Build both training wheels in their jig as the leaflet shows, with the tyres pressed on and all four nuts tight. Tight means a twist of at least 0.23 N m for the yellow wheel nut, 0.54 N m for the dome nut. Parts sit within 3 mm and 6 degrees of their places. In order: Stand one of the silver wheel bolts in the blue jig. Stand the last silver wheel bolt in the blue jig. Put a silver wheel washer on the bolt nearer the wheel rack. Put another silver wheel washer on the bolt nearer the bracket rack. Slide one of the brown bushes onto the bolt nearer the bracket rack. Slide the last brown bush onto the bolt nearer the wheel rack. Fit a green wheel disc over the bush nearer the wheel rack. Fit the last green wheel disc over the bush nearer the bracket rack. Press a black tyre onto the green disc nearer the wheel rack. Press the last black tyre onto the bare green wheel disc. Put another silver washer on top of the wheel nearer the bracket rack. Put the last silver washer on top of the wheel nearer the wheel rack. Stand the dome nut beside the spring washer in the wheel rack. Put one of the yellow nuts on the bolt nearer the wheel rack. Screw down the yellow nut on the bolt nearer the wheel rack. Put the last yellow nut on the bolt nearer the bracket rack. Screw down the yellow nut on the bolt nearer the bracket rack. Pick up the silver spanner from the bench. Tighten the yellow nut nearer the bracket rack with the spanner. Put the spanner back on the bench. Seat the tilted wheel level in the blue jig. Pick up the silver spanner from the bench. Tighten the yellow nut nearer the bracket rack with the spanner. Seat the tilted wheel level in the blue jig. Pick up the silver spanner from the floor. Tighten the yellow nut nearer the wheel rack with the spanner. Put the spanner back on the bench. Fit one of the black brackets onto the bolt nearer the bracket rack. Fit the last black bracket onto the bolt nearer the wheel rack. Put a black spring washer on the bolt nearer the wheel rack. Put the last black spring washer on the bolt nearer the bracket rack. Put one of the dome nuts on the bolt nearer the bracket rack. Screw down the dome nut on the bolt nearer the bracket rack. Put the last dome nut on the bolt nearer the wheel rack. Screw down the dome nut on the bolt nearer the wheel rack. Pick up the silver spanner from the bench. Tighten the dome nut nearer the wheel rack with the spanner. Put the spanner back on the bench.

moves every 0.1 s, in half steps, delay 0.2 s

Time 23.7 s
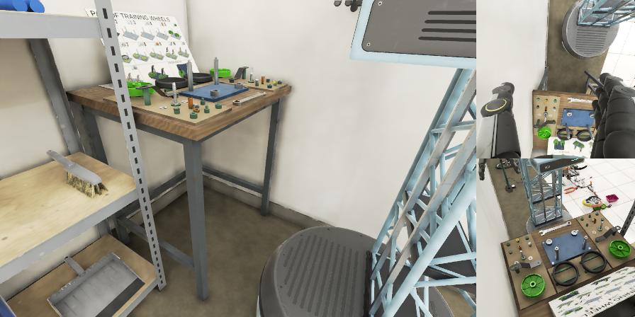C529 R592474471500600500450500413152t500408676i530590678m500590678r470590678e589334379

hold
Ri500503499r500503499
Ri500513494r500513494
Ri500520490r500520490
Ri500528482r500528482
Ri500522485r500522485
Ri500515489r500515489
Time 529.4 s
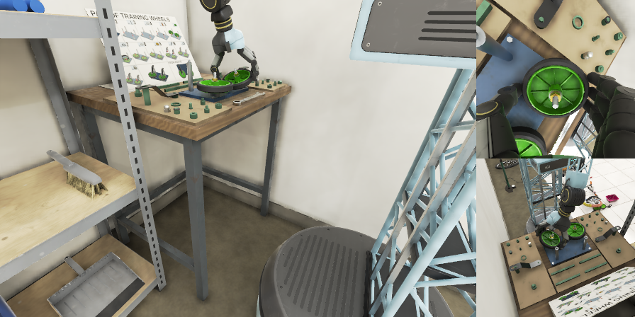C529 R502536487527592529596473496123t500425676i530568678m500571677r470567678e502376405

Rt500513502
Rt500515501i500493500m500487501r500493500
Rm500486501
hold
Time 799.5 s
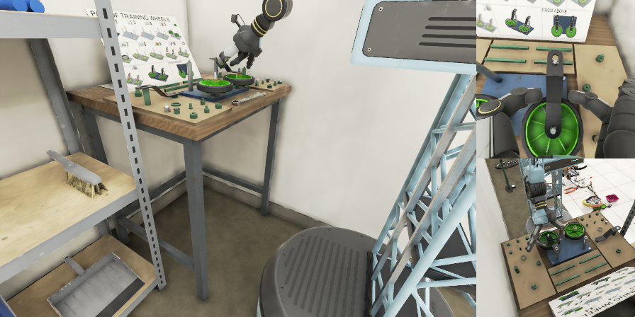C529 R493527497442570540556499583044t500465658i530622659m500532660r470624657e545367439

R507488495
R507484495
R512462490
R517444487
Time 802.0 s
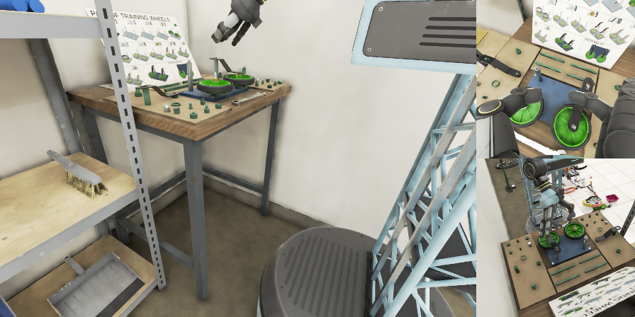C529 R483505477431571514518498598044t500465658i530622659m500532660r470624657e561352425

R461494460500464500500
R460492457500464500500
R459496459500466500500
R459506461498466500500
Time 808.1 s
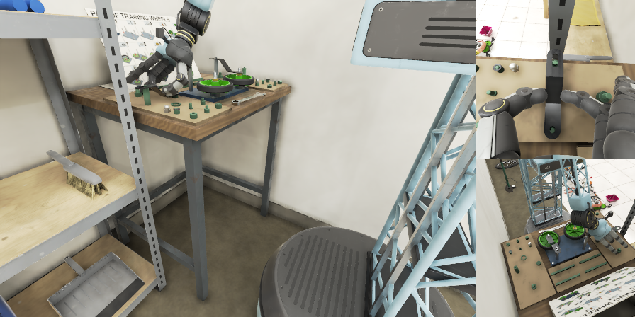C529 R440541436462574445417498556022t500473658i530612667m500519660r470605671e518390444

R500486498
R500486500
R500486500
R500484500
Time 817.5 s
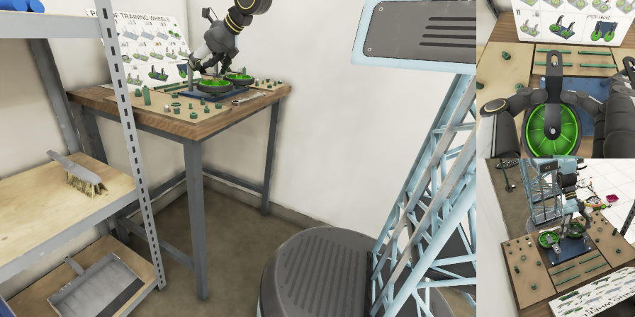C529 R471527464442570542557497582021t500474659i530609670m500518660r470603673e524365416

R500504502t500503499i500503498m500495498
R500502500t500501499i500501499m500498499
R500500500t500499500i500501500m500501500
hold
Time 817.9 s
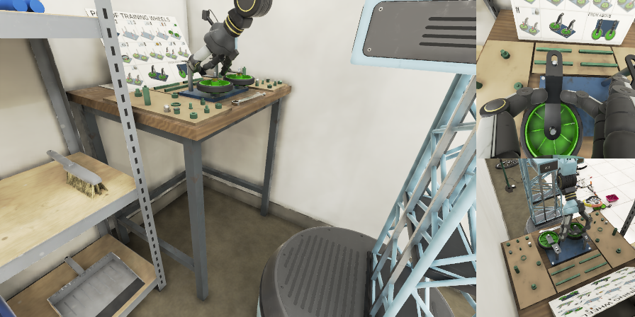C529 R470528465442570542557497582021t500474659i530609669m500518660r470603673e523366417

Rt500498500i500499501m500502500
Ri500499501
Rt500496500m500504500
Rt500494500i500506495m500508500r500509494
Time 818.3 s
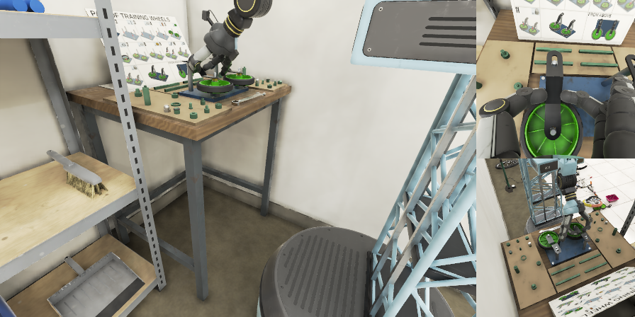C529 R470528465442570542557497582023t500473658i530609670m500519660r470603673e523366417

Rt500491501i500507495m500511500r500515490
Rt500494500i500514489m500509500r500515489
Rt500498500r500513490
Rr500508493
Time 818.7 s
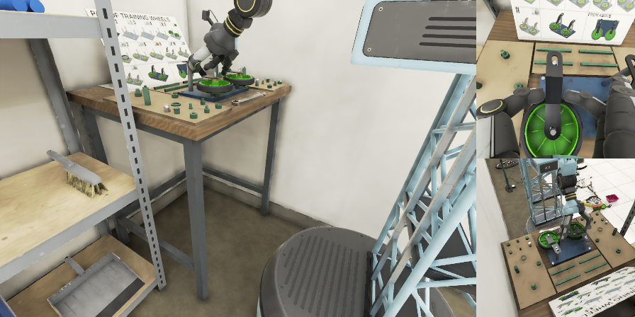C529 R470528465442570542557497582038t500467659i530611668m500528660r470613666e523366417

Rr500506495
Rt500501500i500505496
Ri500505496
Rr500501499
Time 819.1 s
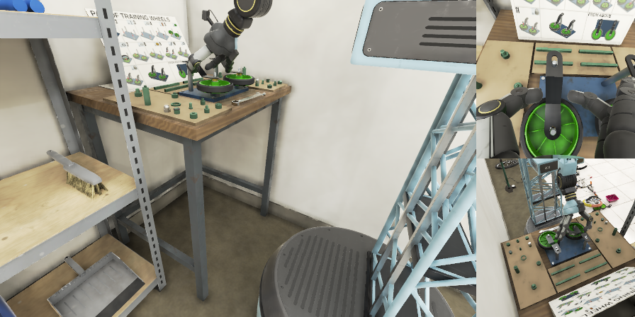C529 R470528465442570542557497582042t500466658i530620661m500531660r470623658e523366417

Ri500502498
Ri500502498
hold
Ri500503497
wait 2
R502496498
R507490495
R507486493
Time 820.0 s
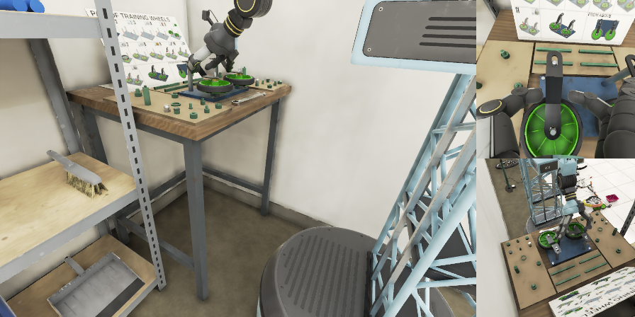C529 R471528465442570542557497582041t500466658i530622659m500531660r470624657e523365417

R507486493
R505488495
R507484495
R514464491
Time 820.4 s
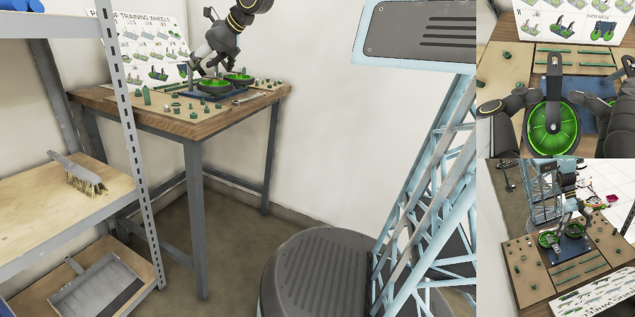C529 R472525463442570542557497582041t500466658i530622659m500531660r470624657e525363415

R519446487e545456460
R514456491
R505482497
hold
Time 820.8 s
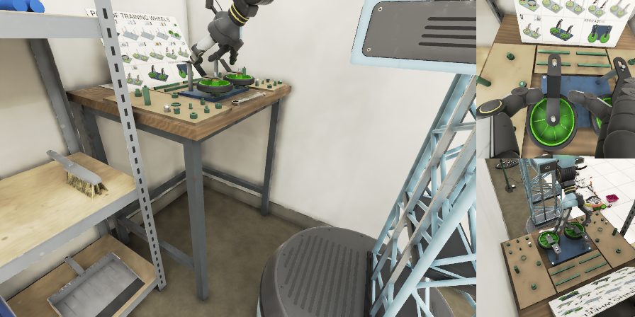C529 R475517461442570542557498582041t500466658i530622659m500531660r470624657e532356409

R500500500
hold
hold
hold
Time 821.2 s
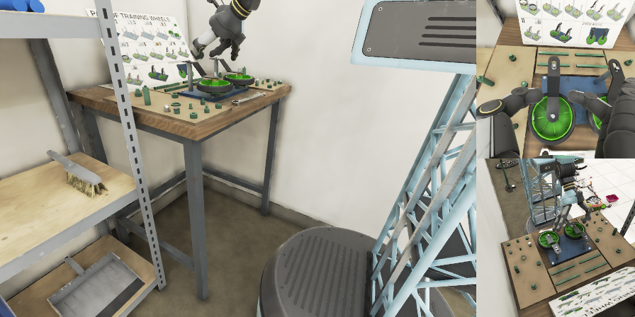C529 R475516461442570542557498582041t500466658i530622659m500531660r470624657e533356409

hold
R491490472494500491500
R485482444489500484500
R480474427486500479500
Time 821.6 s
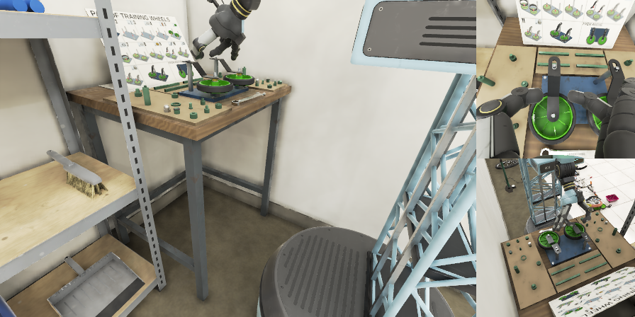C529 R475517461443570542557497582041t500466658i530622659m500531660r470624657e534355407

R482480429484500476500t500502500i500503498m500498500
R477496432483500474500t500503499i500502498m500496499r500499502
R474512427483500472500t500502500i500502498m500498500r500501500
R473522429483500472500m500499499
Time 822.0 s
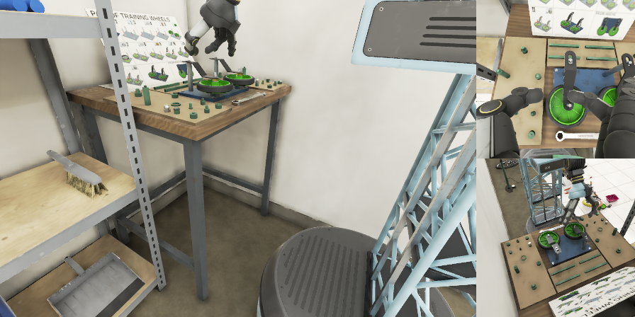C529 R472513447454582534557497582040t500467658i530623658m500530660r470624657e537349394

R475520434485500474500t500503499i500497502m500496498r500497503
R477518434485500474500t500503500i500501499m500497500r500499500
R474522427483500474500t500500499i500501499m500499500
R473526423483500472500t500502499i500498502m500497499r500499500
